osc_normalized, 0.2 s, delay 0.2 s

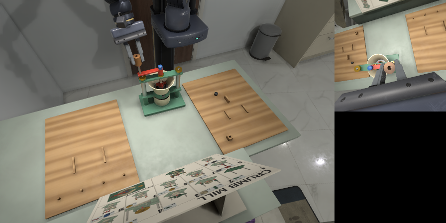R 482 -354 1132, 45 8 -89, 8 -100 -5, 25. Base. Camera 1036 -458 1582, -53 22 -82, 37 93 0

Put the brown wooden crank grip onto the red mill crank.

[-0.005, -0.001, -0.020, 0.000, 0.000, 0.000, 1.00, 0.000, 0.000, 0.000]
